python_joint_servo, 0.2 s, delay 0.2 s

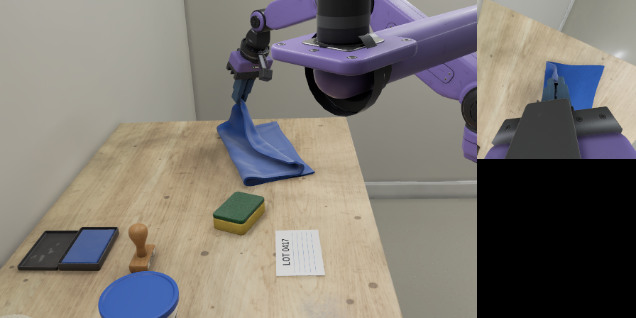R joints 11 -13 55 53 2 46 11, 743 4 112, 43 4 -90, -15 -98 -11, 8. Camera -199 759 509, 71 -56 -43, -64 -77 -6
arm.servo_j([0.189, -0.229, 0.963, 0.923, 0.030, 0.807, 0.196])
arm.gripper.move(0.008)

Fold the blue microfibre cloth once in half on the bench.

arm.servo_j([0.210, -0.143, 1.053, 0.860, 0.019, 0.774, 0.319])
arm.gripper.move(0.005)
